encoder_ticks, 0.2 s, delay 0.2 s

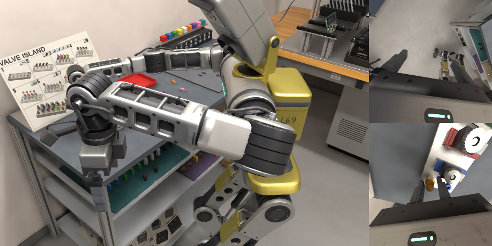R joints 80 15 -77 38 -104 89 120, 611 -190 50, 0 0 -100, -99 14 0, 31. L joints -14 124 28 95 124 -96 20, 385 383 317, 0 0 -100, 0 -100 0, 110. Torso joints 384. Base. Camera 232 852 805, 0 -81 -59, -100 0 1
2958,2219,1170,2484,863,3060,3419,31,1885,3462,2366,3127,3460,953,2272,110,384,0,0,2048

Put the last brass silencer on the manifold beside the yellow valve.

3027,2264,1188,2564,887,3149,3445,31,1886,3463,2366,3128,3460,952,2272,110,384,0,0,2048
